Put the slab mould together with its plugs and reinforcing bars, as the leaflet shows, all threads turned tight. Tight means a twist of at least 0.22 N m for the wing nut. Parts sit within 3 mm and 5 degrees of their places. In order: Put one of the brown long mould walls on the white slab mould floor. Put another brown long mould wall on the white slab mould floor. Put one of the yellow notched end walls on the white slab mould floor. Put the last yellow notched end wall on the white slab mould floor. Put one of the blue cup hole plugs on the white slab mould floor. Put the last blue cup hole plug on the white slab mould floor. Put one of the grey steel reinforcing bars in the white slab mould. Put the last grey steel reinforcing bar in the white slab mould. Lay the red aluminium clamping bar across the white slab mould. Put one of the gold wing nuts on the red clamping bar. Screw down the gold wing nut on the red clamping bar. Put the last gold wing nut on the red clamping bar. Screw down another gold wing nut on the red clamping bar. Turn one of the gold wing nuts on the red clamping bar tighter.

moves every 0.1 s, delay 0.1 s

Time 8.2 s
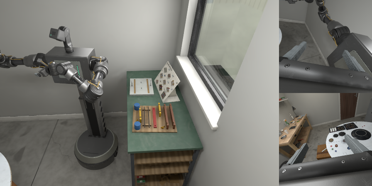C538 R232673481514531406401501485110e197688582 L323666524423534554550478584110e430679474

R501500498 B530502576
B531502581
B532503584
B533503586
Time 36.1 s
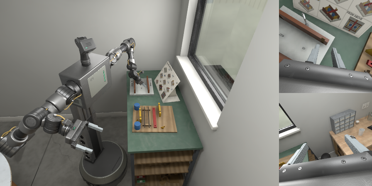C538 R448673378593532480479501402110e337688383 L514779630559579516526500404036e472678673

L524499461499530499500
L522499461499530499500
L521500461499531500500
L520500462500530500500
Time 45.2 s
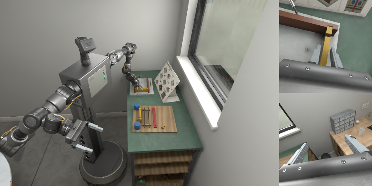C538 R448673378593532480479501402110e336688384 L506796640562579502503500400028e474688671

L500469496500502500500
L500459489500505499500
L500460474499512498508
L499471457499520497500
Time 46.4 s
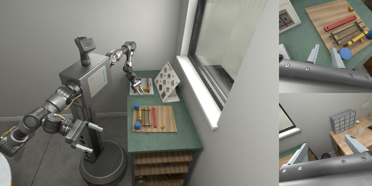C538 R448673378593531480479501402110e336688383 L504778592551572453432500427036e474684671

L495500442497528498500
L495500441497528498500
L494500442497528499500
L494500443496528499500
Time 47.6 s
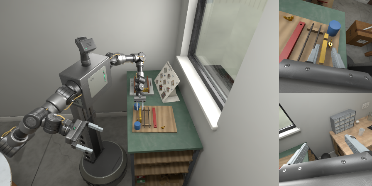C538 R448672378593531480479501402110e337688383 L499787546503564423400500496036e498705650

hold
hold
hold
L499500499e496504502
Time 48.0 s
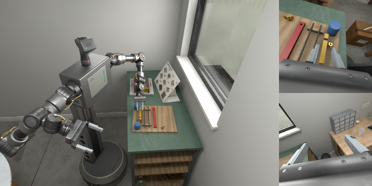C538 R448673378593532480479501402110e337688383 L499787545504564424400500495036e498705650

L499500498500501500500e493507504
Le490510505
Le488511506
L500500501e487510507
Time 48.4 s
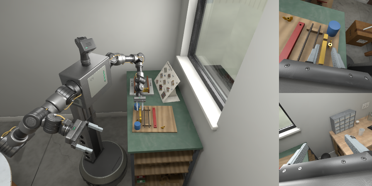C538 R448673378593532480479501402110e337688383 L499787545503564423400500496036e494709652

L501500502e488509506
L501500503500499500500e491506505
L501500502
hold
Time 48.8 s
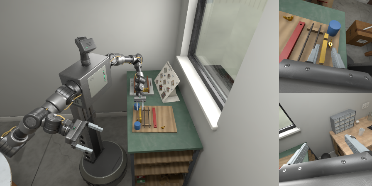C538 R448673378593532480479501402110e337688383 L499787546503564424400500495036e491712654

hold
L501511496
L501523492500501500500
L500528490
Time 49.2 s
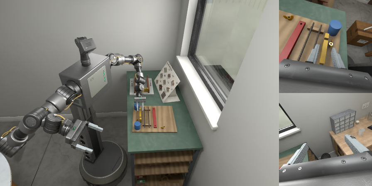C538 R448673378593531480479501402110e337688383 L499791544503564424400500496036e491715652

L501525491
L501516495
hold
hold
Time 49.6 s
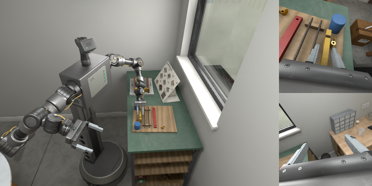C538 R448673378593532480479501402110e337688383 L500798542503564423400500496036e491720648

L499500500500500500464
hold
hold
hold
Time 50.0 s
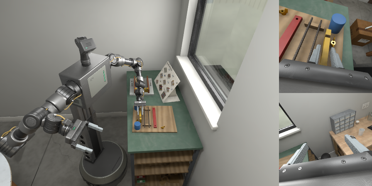C538 R448673378593532480479501402110e337688383 L499798542503564423400500496016e491720648

hold
hold
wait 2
L500487500
L500473500
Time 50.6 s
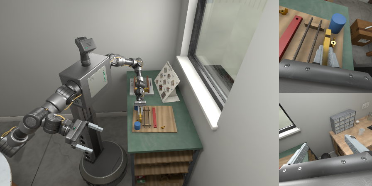C538 R448673378593532480479501402110e337688383 L499797542503564423400500496015e491719648

L501457501
L502448504500498500500
L509450519500491500500
L518460537500482500500
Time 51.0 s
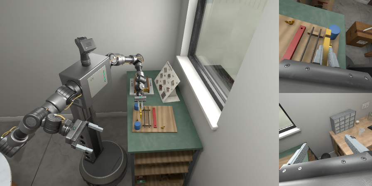C538 R448673378593531480479501402110e337688383 L500781543504565424400500494015e492712652

L525476552499475500500
L526489559499472500500
L526497564500470500500
L523500566500470499500
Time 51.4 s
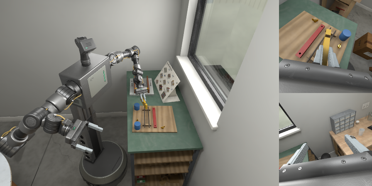C538 R448672378593531480479501402110e337688383 L511772567533564431410499457015e481692667

L518501568500471499500
L513501569500472499500
L508500571500473500500
L504501572500473500500
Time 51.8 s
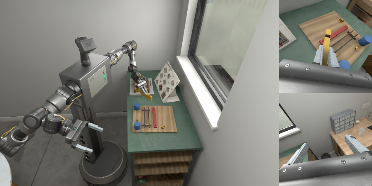C538 R448673378593531480479501402110e337688383 L517772594557564448433500426015e474680671

L500501572500475500500
L497501571501477500500
L494501570501479499500
L491501570500480499500e492491503
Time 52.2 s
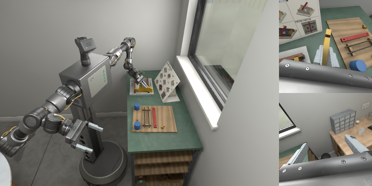C538 R448673378593531480479501402110e337688383 L516772619569564467457500410015e472674672

L489502569500482500500
L489501569500483500500
L487501570501485500500
L487501569500487500500
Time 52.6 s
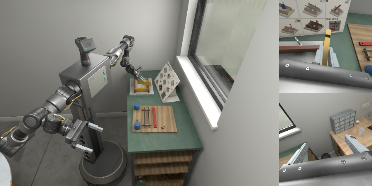C538 R448673378593531480479501402110e337688383 L513772646575564484480500402015e470670673

L487501569500489500500
L488501569500490500500
L490501568501491500500
L491503567501492500500
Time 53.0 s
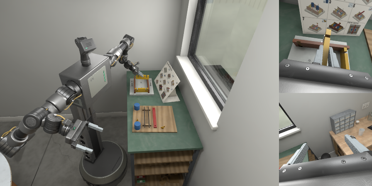C538 R448673378593531480479501402110e337688383 L507772677577564496496499400015e469670673

L493510561501494500500
L494517552500495500500
L497524532
L498525514
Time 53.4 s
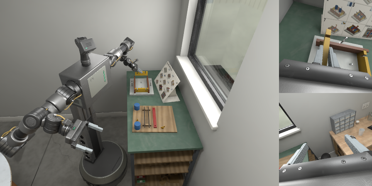C538 R448673378593531480479501402110e337688383 L505777697577564501502499400015e469681674

L499518503
hold
hold
hold
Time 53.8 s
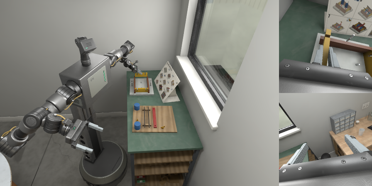C538 R448673378593532480479501402110e337688383 L505782698577564502502500400015e469685673

hold
L499502500500500501500
L499504499
L499506499
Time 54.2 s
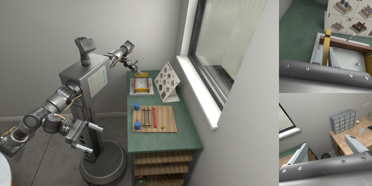C538 R448673378593532480479501402110e337688383 L505782698576564502502500400015e469685673

L499508499
L499510500
L499511500
L500515500
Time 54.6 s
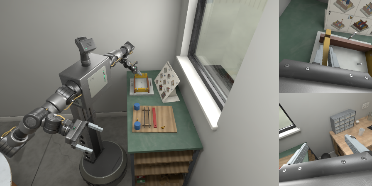C538 R448673378593532480479501402110e337688383 L505786698577564502503500400015e469688673

L500519500
L499522500
L499521500
L500516500
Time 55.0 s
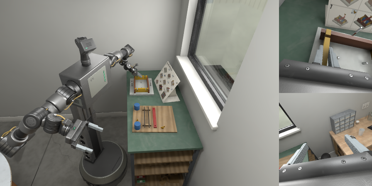C538 R448673378593532480479501402110e337688383 L505794698576564501502499400015e468697672

L500509500
hold
hold
hold
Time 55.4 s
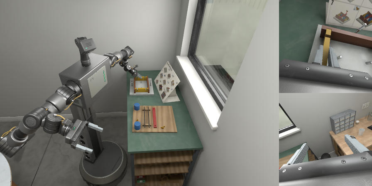C538 R448673378593531480479501402110e337688383 L505796698577564502502500400015e468700671

L500501500
hold
L500502500500500501513
hold
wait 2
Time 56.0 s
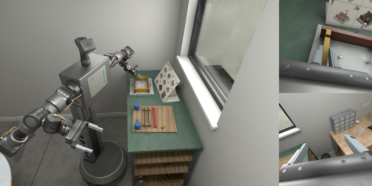C538 R448673378593531480479501402110e337688383 L505797698576565502503500400025e468700671

hold
L500499500
L500493500
L500482499
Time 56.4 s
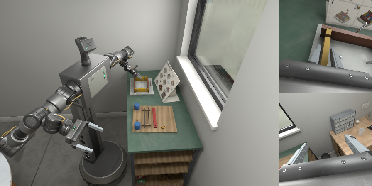C538 R448673378593532480479501402110e337688383 L505796698576565502502500400028e468699672

L500469495500501500500
L499459488500504500500
L498460473500510500540
L497470453500517500540
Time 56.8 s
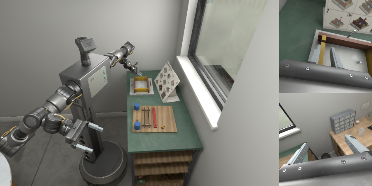C538 R448673378593531480478501402110e337688383 L504782693576565498497500400033e470684673

L496483438499522501540
L495493431499524501530
L495499430500525501500
L495501430500525501500
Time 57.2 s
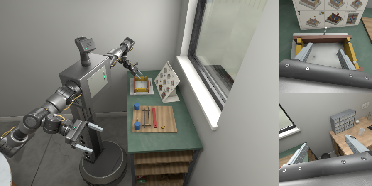C538 R448673378593531480478501402110e337688383 L502778668571566476468500405078e470676673

L494501430500526501500
L493501430500526501500
L492501430500525502500
L491501431500525502500
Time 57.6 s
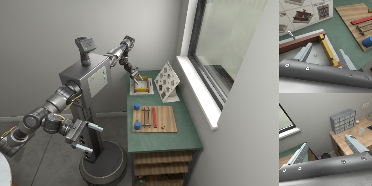C538 R448673378593531480478501402110e337688383 L500778641558567455438501421078e471671673

L491500431500525501500
L491501431500526501500
L492501433500525501500
L491501432501526501500
